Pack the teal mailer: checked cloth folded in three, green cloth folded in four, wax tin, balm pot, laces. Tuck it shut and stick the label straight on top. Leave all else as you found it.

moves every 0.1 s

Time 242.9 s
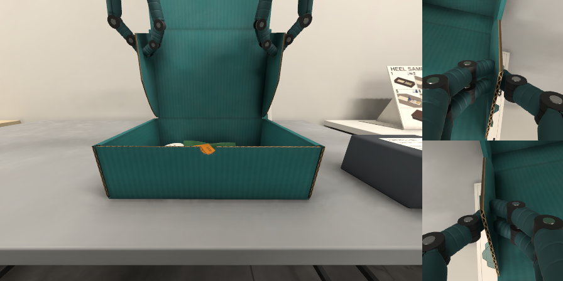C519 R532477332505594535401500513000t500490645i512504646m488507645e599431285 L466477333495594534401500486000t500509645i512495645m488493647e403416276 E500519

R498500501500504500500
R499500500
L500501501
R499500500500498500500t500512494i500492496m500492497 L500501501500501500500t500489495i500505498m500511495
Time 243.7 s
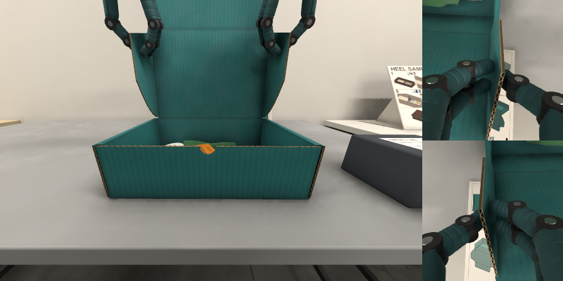C519 R534477332498594534400500494002t500487646i512505646m488508646e602432283 L465477333501594534400500504002t500512645i512494646m488492647e400417275 E500519

R507501501499482500500t500500499i500501500m500502500 L494501501500519500500t500501500i500498500m500498500
R507501502499481500500t500495499i500509500m500507500 L493501501500518500500t500506500i500492500m500492500
R506501502500481500500t500487499i500515500m500511500 L493500501500518500500t500513500i500487501m500488500
R507498501500481500500t500494500i500508500m500504500 L493499501500518500500t500507500i500494501m500495500
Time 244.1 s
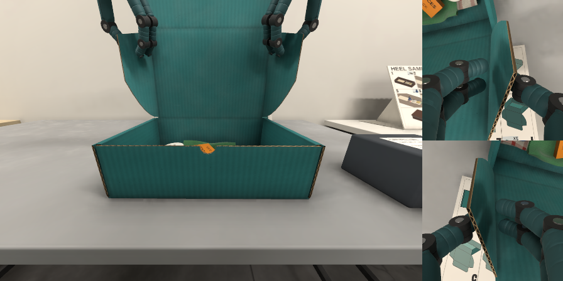C519 R536477333489594532406500466018t500480645i512514646m488515646e608435280 L462477333511594532405500531018t500520645i512485646m488484647e394421273 E500519

R509489499500481500500t500489500i500510500m500508501 L492492500500518500500t500511500i500491501m500492500
R511478497500482499500t500495500i500507500m500507500 L490483498500518500500t500504500i500494500
R511469495500482497500t500497500m500507500 L489475495499518501500t500511500i500486500m500487500
R509465494499483495500t500501500m500504500e498487495 L489472492499518502500t500516500i500480500m500481500
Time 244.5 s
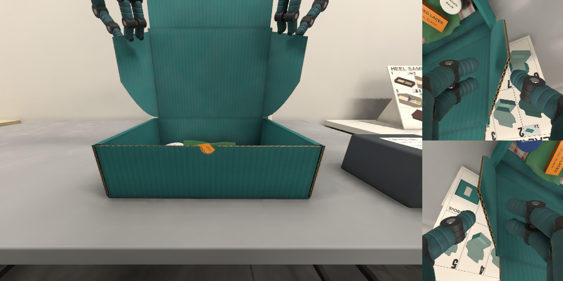C519 R541467331483595528419502442031t500474645i512522646m488522646e611434277 L458469332518594528417499556036t500529645i512476647m488475647e389423269 E500519

R505468496499485492500 L491481492498518503500t500523500i500474500m500475500
R501473499499486488500 L494493493497517504500t500526500i500472500m500472500
R499475501500487486500 L496499494497517506500t500520500i500477500m500477500
R498475501500487486500 L497499494497517506500
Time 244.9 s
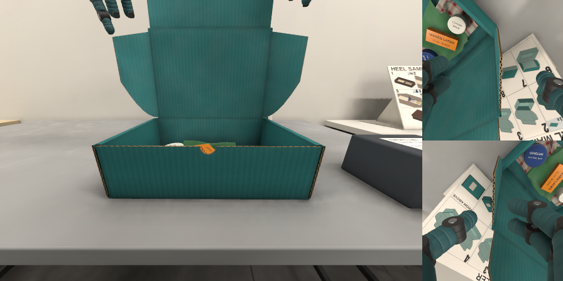C519 R541454331494597525435515426030t500476645i512523646m488523646e605428279 L455465328518596520435496576093t500556646i512446647m488446647e389423268 E500519

R499475500500487487500e478481505 L497499493497517506500m500494499e504497502
R498475500500487487500e478477500 L496499493497517506500
R494476501500486488500e476478501 L496499492497517506500
R488479503500486489500 L497500493497516506500
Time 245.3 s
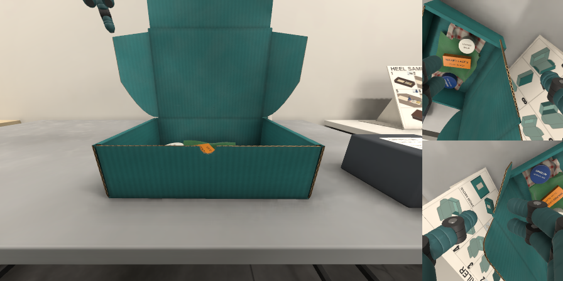C519 R540444331507597524455525414030t500476645i512523646m488523646e595419280 L453465325513599511457495590099t500559646i512442647m488442646e390422270 E500519

R476484508501484492500 L497500494497516506500
R463490513500482495500 L497500493497517506500
R455494516500482498500 L496500493497517506500
R451496517501482500500e460497511 L496500493497517506500
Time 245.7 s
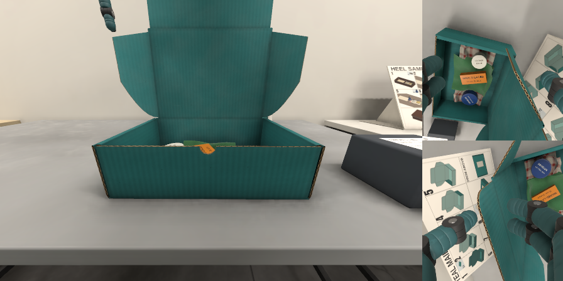C519 R526440336507596526478527406030t500476645i512523646m488523646e579416286 L452465322507600505479496598100t500559646i512442647m488442646e392422271 E500519

R450496518501481500500e456497509 L497499493497517506500
R454496516501483500500e457499507 L498499493497515505500
R471499509501489501500 L498500495498509503500
R491500503
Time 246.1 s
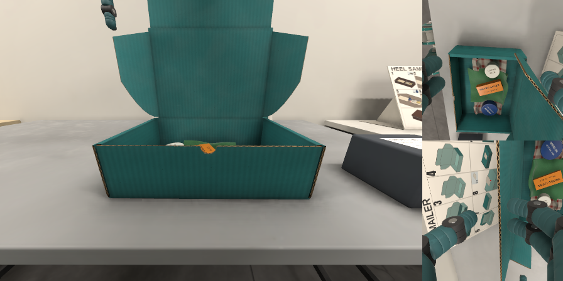C519 R507438342500596527501527404030t500476645i512523646m488523646e563416289 L451465319500600500500500600100t500559646i512442647m488442646e394422273 E500519

L501499500
hold
R500502500
R500510500
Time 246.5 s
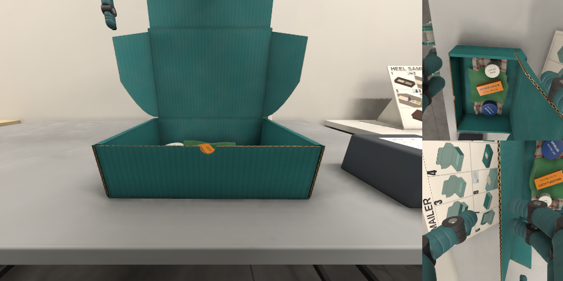C519 R507439342500596528501528404030t500476645i512523646m488523646e563416289 L451465319500600500500500600100t500559646i512442647m488442646e394421273 E500519

R501519501500501500500
R501524501
R501522500500501500500
R500513500
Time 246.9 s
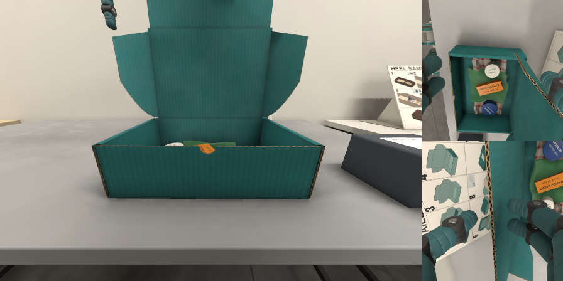C519 R508448342500596528499528404030t500476645i512523646m488523646e568420291 L451465319500600500500500600100t500559646i512442647m488442646e393421273 E500519

R500504500
hold
Rt500503500i500496500m500497500
Rt500504500m500496500
Ri500496500
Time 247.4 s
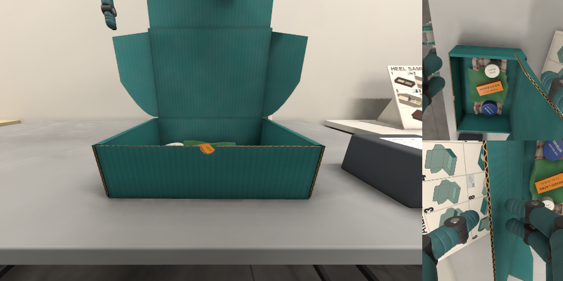C519 R508449342500596528499528404025t500478645i512520646m488520646e568421291 L451465319500600500500500600100t500559646i512442647m488442646e393421273 E500519

Rt500504500i500496500m500496500
Rt500504500i500496500m500496500
Ri500496500m500496500
Rt500504500i500496500m500496500
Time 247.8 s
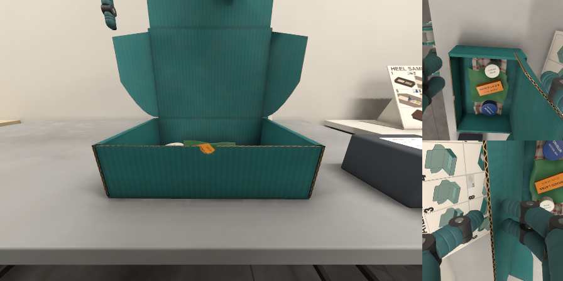C519 R508449342500596528499528404016t500482645i512515646m488516646e568421291 L451465319500600500500500600100t500559646i512442647m488442646e393421273 E500519

Rt500504500i500496500m500496500
Ri500496500m500496500
Rt500504500i500496500m500496500
Rt500504500i500496500m500496500
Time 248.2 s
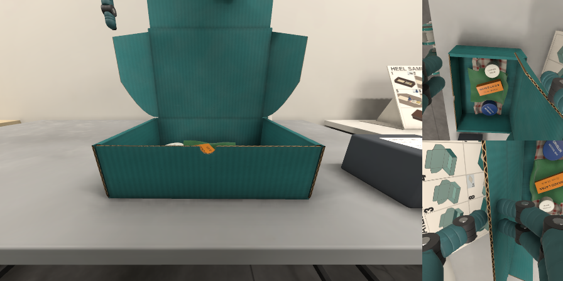C519 R508449342500596528499528404008t500487645i512511646m488512646e568421291 L451465319500600500500500600100t500559646i512442647m488442646e393421273 E500519

Ri500495500m500496500
Rt500504500i500495500m500496500
Rt500504500i500495500m500496500
Rt500499500i500500499m500495500
Rt500504498i500496498m500497499
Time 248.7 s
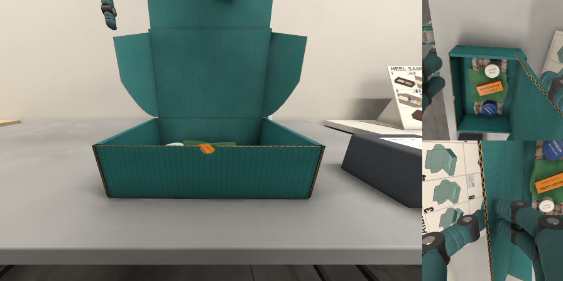C519 R508448342500596528499528404002t500489646i512508647m488508647e568420291 L451465319500600500500500600100t500559646i512442647m488442646e393421273 E500519

Rt500513494i500489495m500491496
Rt500522488i500483492m500486492
R500500499501500500500t500523487i500482491m500484491
R500501492506500500500m500483491
R500503485513500500500m500484492e521493492
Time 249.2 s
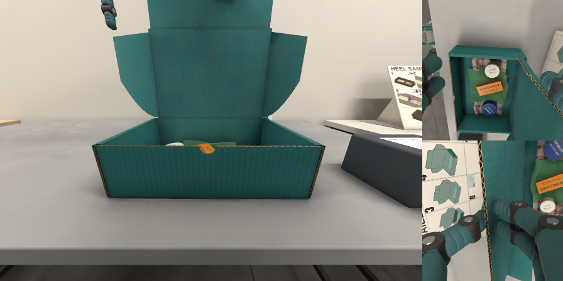C519 R508449341500595531499531405000t500491645i512506646m488506646e570420291 L451465319500600500500500600100t500559646i512442647m488442646e394421273 E500519

R500505482516500500500i500483492
R500508482516500500500
R499512483515500499500
R499516485515500499500
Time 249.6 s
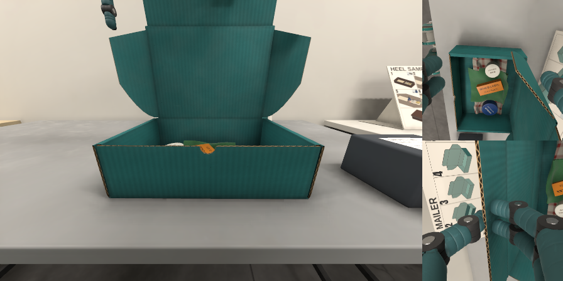C519 R508450333501584554499554416000t500490645i512505645m488505645e579418287 L451465319500600500500500600100t500559646i512442647m488442646e393422273 E500519

R499520487515500500500
R500524489515500500500
R500527493514500499500
R499529496513500499500
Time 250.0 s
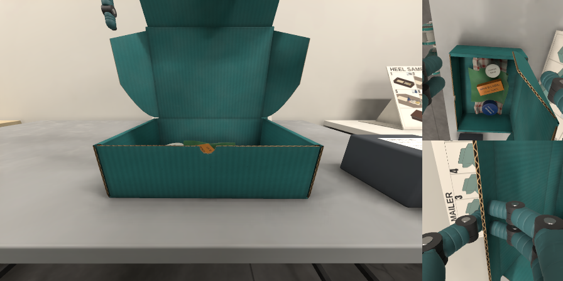C519 R508455328500568573499573432000t500488645i512502644m488503644e583418286 L451465319500600500500500600100t500559646i512442647m488442646e393422273 E500519

R499528498514500499500
R499525497515500499500i500485492m500486493
R499523498515500499500e489506508
R499523501515500500500e487507509
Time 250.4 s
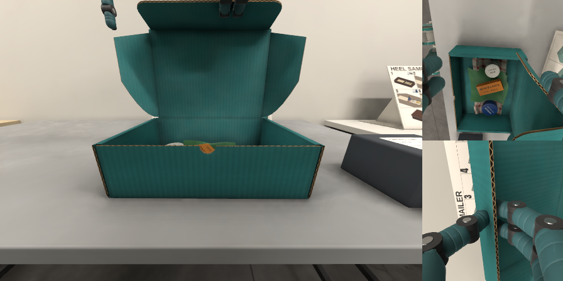C519 R508463326501552585499585448000t500490644i512504645m488504645e580420289 L451465319500600500500500600100t500559646i512442647m488442646e393421273 E500519

R499523504515500500500t500522489i500483490m500484491e485512512
R499522505513500499500
R499515504508500499500
R499508502
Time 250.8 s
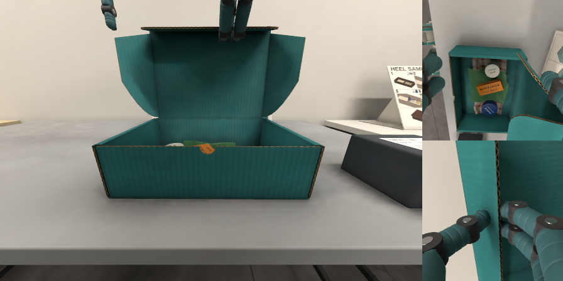C519 R508471328501531595499595469000t500490644i512505646m488505646e574425293 L451465319500600500500500600100t500559646i512442647m488442646e393421273 E500519

Rt500521490i500480489m500482490
hold
R499503502497500500500t500516493i500485492m500486492
R499497501492500500500t500506498i500495498m500495498
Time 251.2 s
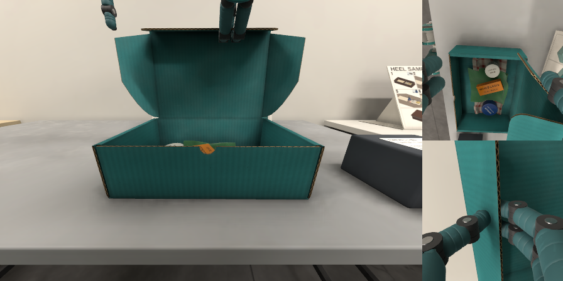C519 R508471328500533594499594467000t500490644i512505646m488506646e574425293 L451465319500600500500500600100t500559646i512442647m488442646e393421273 E500519

R499491499486500500500t500499500i500501500m500501500
R499487498484500499500t500498500i500502500m500502500
R499485498484500500500t500500499i500499499m500499499
R499483498484500500500t500499500i500500499m500500499
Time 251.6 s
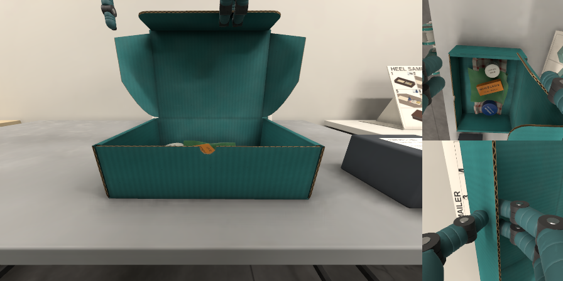C519 R508465326501553585499585447003t500487644i512507646m488507646e580421289 L451465319500600500500500600100t500559646i512442647m488442646e393421273 E500519

R499482499485500500500t500497500i500503500m500504500
R499481499486500500500t500485501i500516500m500516500
R500480498487500500500t500475501i500520501m500524501
R501474492487500500500t500468500i500526501m500522501
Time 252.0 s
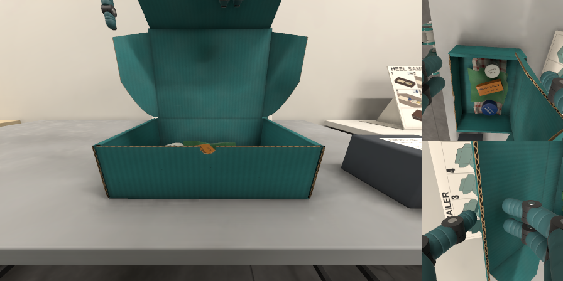C519 R508457325501570572500572430035t500470645i512521647m488523647e582418286 L451465319500600500500500600100t500559646i512442647m488442646e394421273 E500519

R504470486486500501500t500497500i500505500m500504500
R515482488484500501500t500500499i500506500m500505500e513494490
R527498494482500500500t500497500i500510500m500511500
R534509498481500500500t500483500i500520500m500521500
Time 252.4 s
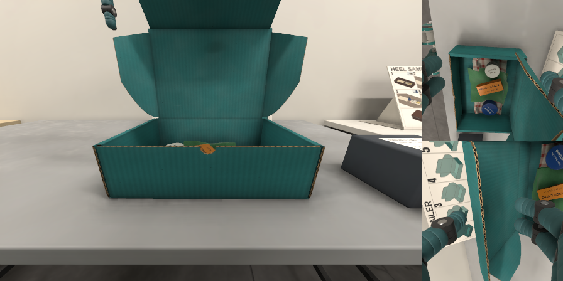C519 R516451320500585552500552415054t500462645i512533647m488533647e587416282 L451465319500600500500500600100t500559646i512442647m488442646e393421273 E500519

R537515500481500500500t500476501i500526500m500526500
R538516500481500500500t500482500i500521499m500521499
R537516500481500500500m500513499
R537516500481500500500i500506499e520513495
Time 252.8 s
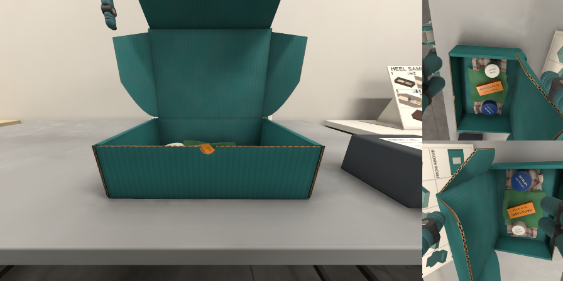C519 R532458319500597526500526403098t500441646i512556647m488557647e599423281 L451465319500600500500500600100t500559646i512442647m488442646e393421273 E500519

R537517501481500500500e518512494
R537517500481500500500
R534516500483500500500
R521509500490500500500
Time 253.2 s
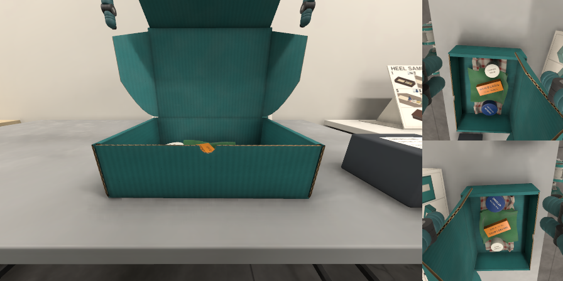C519 R547465319499600500500500400100t500441646i512557646m488558646e606429278 L451464319500600500500500600100t500559646i512442647m488442646e393421273 E500519

R507503500
hold
R499500500500500499500
R500500501499501500500t500497500i500504500m500503500 L500500501499499500500t500504500i500496500m500496500
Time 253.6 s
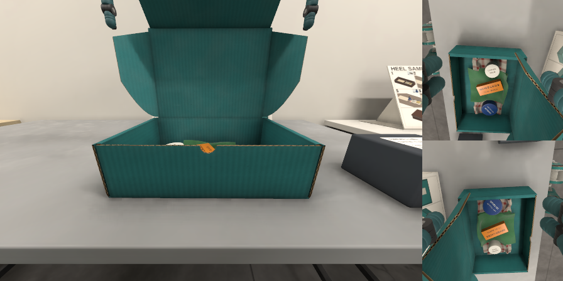C519 R548465319500600499500499400100t500441646i512558646m488558646e606429279 L451464319500600500499500600100t500559646i512442647m488442646e394421273 E500519

R500499504497507503500t500496500m500504500 L500499503496494497500
R500497506494512506500i500504500m500504500 L500498506494489494500
R500497507493514507500 L499497507493486493500
R501497507492515507500 L499497507492485493500
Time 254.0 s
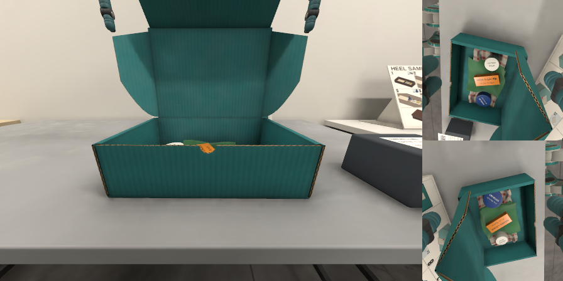C519 R547464321490599491483489402108t500437646i512562647m488562647e606430279 L451463322509599492483510598107t500563646i512438647m488439647e394422274 E500519

R501497507492515508500 L499497507492485492500e501501502
R500497507493514508500 L500497508493486492500
R501497507493514507500 L500497507493486492500
R501497507493515507500e502501499 L499498507492485493500
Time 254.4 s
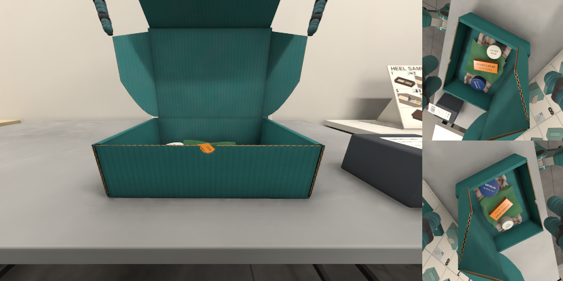C519 R547462324476596483464475410108t500437646i512562647m488562647e607432280 L451462325524596484464524590107t500563646i512438647m488439647e394424275 E500519

R500497506492515508500e503501498 L498497507492485493500
R500497506493514508500e503502499 L499497507493486492500
R501497507493514507500 L499497507493485492500
R501497506493515507500 L499497507493485493500
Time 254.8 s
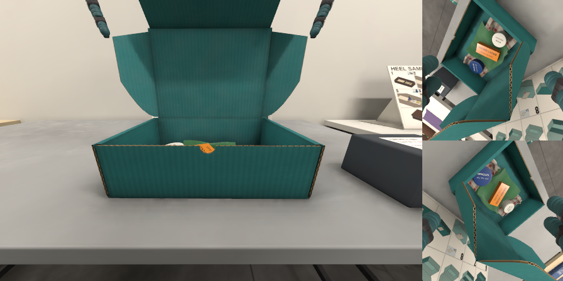C519 R547461327461590479449460424108t500437646i512562647m488562647e608433280 L451461327538590480448539576107t500563646i512438647m488439647e393426275 E500519

R501497506492515508500 L500497506492486493500
R501497506492515508500 L500497506492486492500
R500498507493514508500 L499498507493485492500
R500498506493514507500 L499498506493485492500
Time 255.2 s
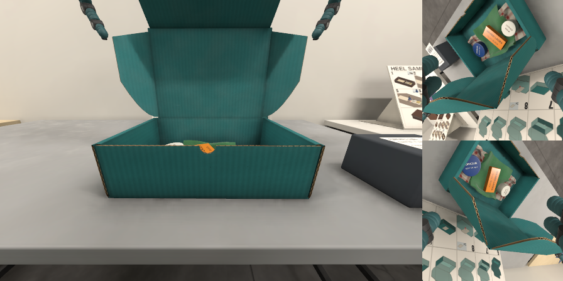C519 R547460329448583479440447440108t500437646i512562647m488562647e610436279 L451459330551583480440552561107t500563646i512438647m488439647e391428275 E500519

R501497506493515507500 L499497506492486492500
R501497506493515508500 L499497506492486492500
R501498506492515508500e508502493 L499498506493485493500
R500497505492514508500 L500497506493485493500
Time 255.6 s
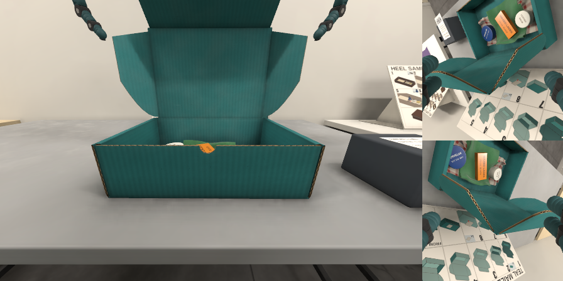C519 R547458332435574483435434461108t500437646i512562647m488562647e614437276 L451458333565575484435565540107t500563646i512438647m488439647e388430273 E500519

R500497505493514508500 L500497506492486492500
R501498506493515507500 L499498506492486492500
R501498506493515507500 L499498506492485492500
R499497505493514508500 L500498505493485493500
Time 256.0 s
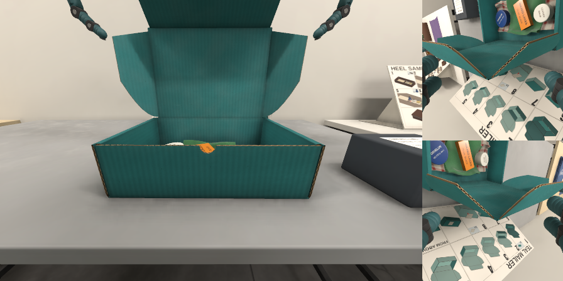C519 R547456335423564492438423486108t500437646i512562647m488562647e618439273 L451456336577563492438577514107t500563646i512438647m488439647e384433271 E500519

R495501505493513507500 L505501504494487494500
R490505504494511506500 L510505504494489494500e495500494
R485510503497506503500 L515510503496494496500
R484512501499502501500 L516511501
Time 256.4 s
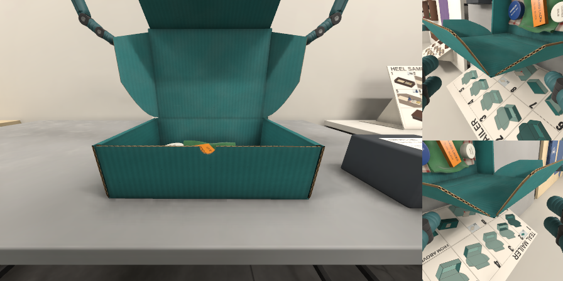C519 R541459336419558498442419500108t500437646i512562647m488562647e620441271 L456459337582558498442582501107t500563646i512438647m488439647e382433268 E500519

R489508500 L511508500
L504503500
hold
hold
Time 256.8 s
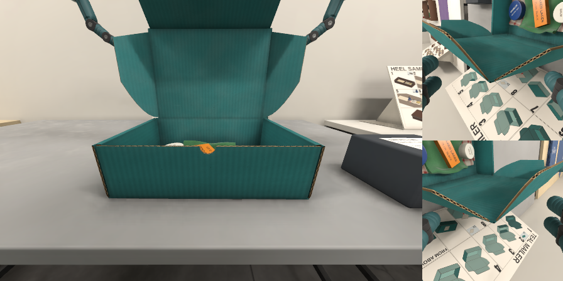C519 R540461336418558498442418500108t500437646i512562647m488562647e620442271 L458461337582558498442582501107t500563646i512438647m488439647e382434269 E500519

R492506500501501500500 L508505500501499500500
R484512499501502500500e500500500 L516510499501498500500
R484509495501506499500e504496493 L516508495501494501500
R488502492501511499500e508493486 L512504492500489502500
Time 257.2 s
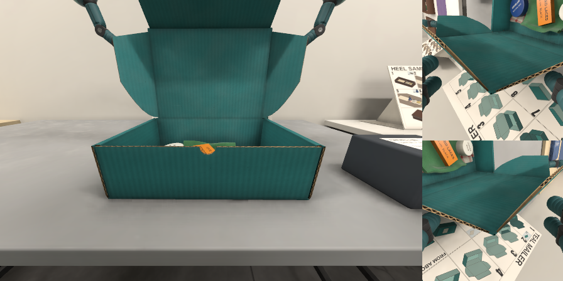C519 R535464336419558502442419502108t500437646i512562647m488562647e620441270 L463464337581558502442581499107t500563646i512438647m488439647e382434268 E500519

R489500490500512499500 L511500490500488501500
R487501491500510498500 L512500490500490501500
R485501494500506498500 L514501493500494502500
R486501495499503499500t500503500m500499500 L514501495499497502500t500496500i500503500m500502500
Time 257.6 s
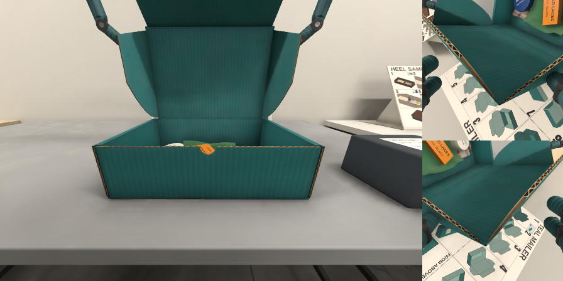C519 R529465332422561514440421510110t500435645i512562647m488562647e622439266 L469464333578561514440579490109t500564645i512438647m488439647e379432263 E500519

R492501496500498500500t500507501i500497501m500497501 L508502496499502500500t500494501i500502500m500503501
R498502497500494501500t500510502i500495501m500495501 L502503497500506499500t500491501i500504500m500505501
R501503497500492502500 L499503497500508498500i500502501
R501503497500491502500t500507501 L499502497500509498500t500493501i500502500m500503500
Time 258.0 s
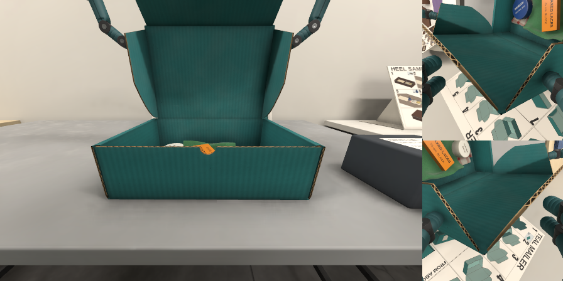C519 R528466330421560508440420505100t500441646i512558647m488558647e621439268 L470465331579560507440580495100t500559646i512442647m488443647e380432265 E500519

R501503497500490501500 L498502497500509499500i500502500m500503500
R501502497500490500500t500504500i500499500m500499500 L499502497500509500500t500495501i500502500
R501503497500491500500t500504500i500498500m500498500 L499503498500509500500t500495500i500502500m500502500
R501504498500492499500t500504500 L499504498500509501500t500495500i500502500m500502500
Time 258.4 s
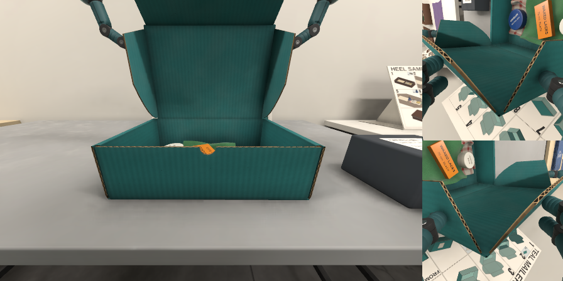C519 R529467329420561497440420497096t500444646i512557647m488556647e620441271 L469466330579561496439580503094t500556646i512443647m488445647e382433268 E500519

R501504498500492498500t500504500i500497500m500497500 L499504498500508501500t500495500i500503500m500503500
R500504498500492498500i500496500 L499503498501508502500t500496500i500503500
R500504498500492498500t500503500i500496500m500497500e494498506 L500504498501508503500t500496500i500503500m500503500
R501505499500493497500t500503500i500496500 L500504499500507503500t500496500i500504500m500503500
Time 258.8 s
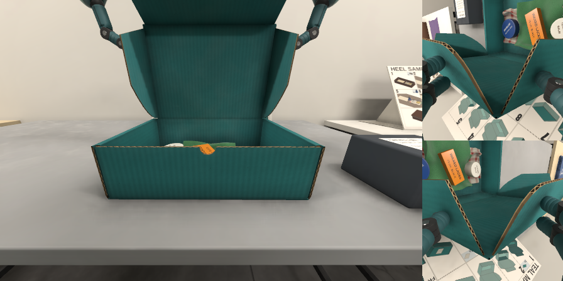C519 R529468328424563488437423490090t500447646i512555647m488553647e617441274 L469468329576564488437577511089t500552646i512445647m488448647e384434271 E500519

R500504499501494497500t500503500i500496500m500498500 L499504499500506503500i500504500
R500505499501495497500t500503500i500495500m500498500 L499504499501505503500t500497500i500505500m500503500
R501504499500495498500m500497500 L499504499501505502500t500497500m500503500
R502504499500495499500t500503500i500495500 L499504499501506501500t500497500i500504500
